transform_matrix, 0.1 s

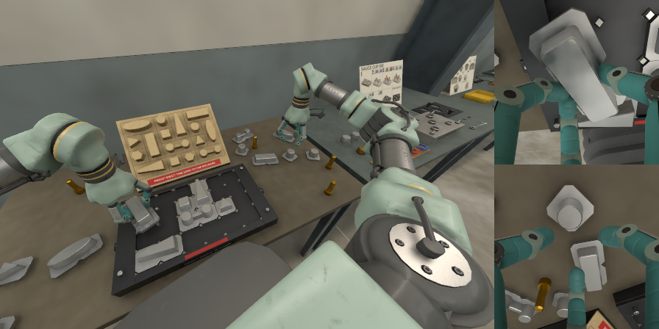R 481 -535 83, -1 0 -100, -37 93 0, 49, tips 0 -33 146, 28 16 146, -28 16 146. L 473 78 83, 0 0 -100, 24 -97 0, 24, tips 0 30 147, 5 -14 140, -6 -14 141. Base. Camera 97 -52 492, 61 -40 -69, -55 -84 0
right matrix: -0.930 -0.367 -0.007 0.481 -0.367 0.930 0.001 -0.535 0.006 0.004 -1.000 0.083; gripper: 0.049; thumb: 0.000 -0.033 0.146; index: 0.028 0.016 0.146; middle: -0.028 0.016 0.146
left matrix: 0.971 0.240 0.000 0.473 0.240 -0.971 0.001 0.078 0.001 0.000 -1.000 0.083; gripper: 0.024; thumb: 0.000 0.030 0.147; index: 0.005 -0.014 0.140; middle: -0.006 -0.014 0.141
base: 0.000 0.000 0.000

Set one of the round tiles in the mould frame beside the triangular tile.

right matrix: -0.930 -0.367 -0.005 0.480 -0.367 0.930 0.001 -0.534 0.004 0.002 -1.000 0.084; index: 0.027 0.016 0.146
left matrix: 0.971 0.241 0.001 0.472 0.241 -0.971 -0.001 0.079 0.001 0.002 -1.000 0.085; gripper: 0.010; thumb: 0.000 -0.005 0.128; index: -0.011 0.008 0.123; middle: 0.011 0.007 0.123
base: 0.002 -0.015 0.035
